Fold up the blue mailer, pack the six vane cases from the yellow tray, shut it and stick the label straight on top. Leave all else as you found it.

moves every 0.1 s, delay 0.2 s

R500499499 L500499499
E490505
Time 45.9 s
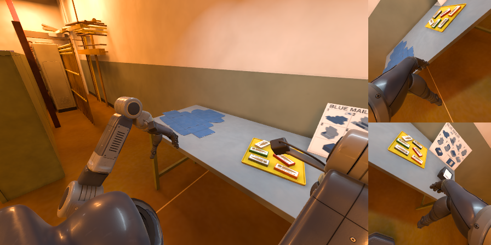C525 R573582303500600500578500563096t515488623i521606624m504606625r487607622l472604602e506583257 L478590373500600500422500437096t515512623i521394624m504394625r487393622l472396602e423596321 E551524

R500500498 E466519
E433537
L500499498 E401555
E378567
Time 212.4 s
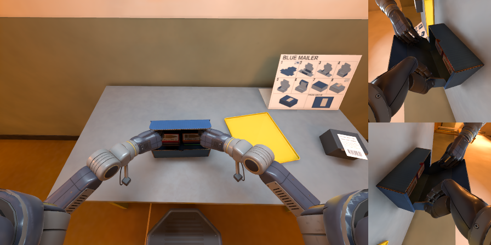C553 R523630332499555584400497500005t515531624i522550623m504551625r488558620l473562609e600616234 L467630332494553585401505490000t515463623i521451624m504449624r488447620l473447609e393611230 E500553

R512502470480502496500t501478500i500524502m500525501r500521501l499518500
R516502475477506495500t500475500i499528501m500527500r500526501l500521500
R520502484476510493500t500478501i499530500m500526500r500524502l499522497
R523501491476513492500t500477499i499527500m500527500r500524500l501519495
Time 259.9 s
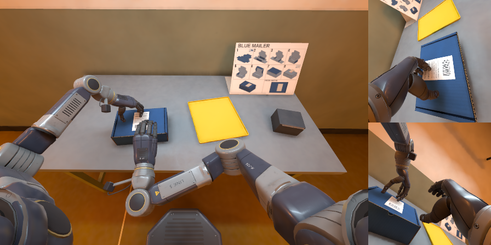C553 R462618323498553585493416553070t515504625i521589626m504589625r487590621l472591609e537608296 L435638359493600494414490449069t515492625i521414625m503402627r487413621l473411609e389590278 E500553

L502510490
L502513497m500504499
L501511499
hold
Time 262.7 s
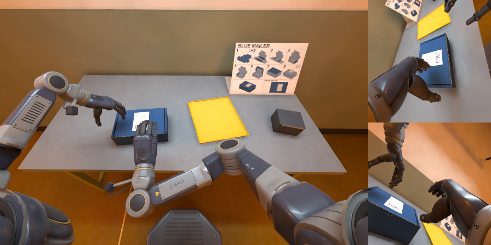C553 R463618323498553585493415553070t515504625i521589626m504589625r487590621l472591609e537609296 L413625349492599493414490449085t515503625i521404625m504403625r487403621l472403606e381584267 E500553

L451480510
L464485506
L485493502
hold
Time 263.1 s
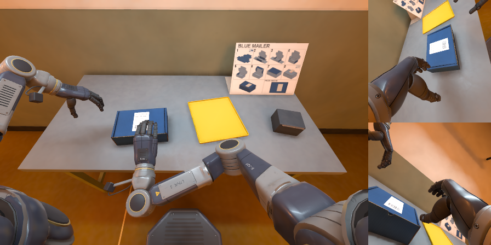C553 R463618323498553585493415553070t515504625i521589626m504589625r487590621l472591609e538609296 L392617353493599493414490450085t515503625i521404625m504403625r487403621l472403606e380576271 E500553

hold
hold
hold
hold
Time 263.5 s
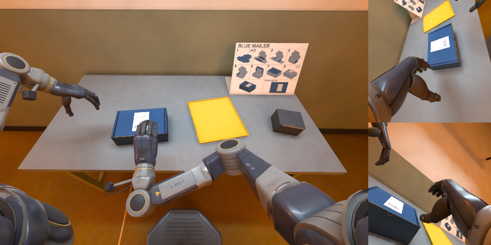C553 R463618323498553585493415553070t515504625i521589626m504589625r487590621l472591609e538609296 L392617353492599493414490450085t515503625i521404625m504403625r487403621l472403606e380576272 E500553

hold
hold
hold
hold
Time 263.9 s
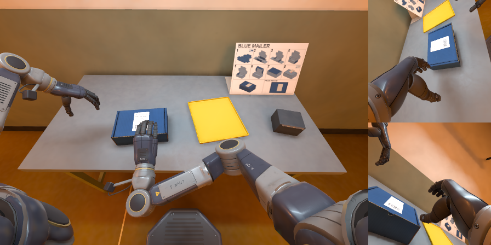C553 R463618323498553585493415553070t515504625i521589626m504589625r487590621l472591609e538609296 L392617353492599493414490450085t515503625i521404625m504403625r487403621l472403606e380576272 E500553

hold
hold
hold
hold
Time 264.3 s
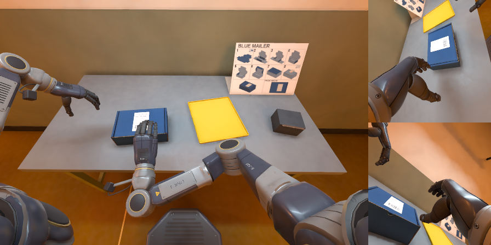C553 R463618323498553585493415553070t515504625i521589626m504589625r487590621l472591609e538609296 L392617353492599493414490450085t515503625i521404625m504403625r487403621l472403606e380576272 E500553

done
